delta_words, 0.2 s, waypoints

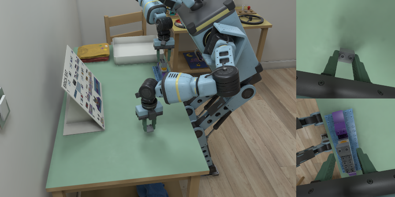R 79 756 1476, 0 100 -1, -99 0 -14, 49. L -5 851 989, -1 100 0, 94 1 35, 30. Base. Camera 893, -1 57 82, 100 1 0

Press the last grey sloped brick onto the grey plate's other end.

R left 37 up 12 tipaway 0 L right 2 up 47 away 16 cw 1 close 30 B500500500
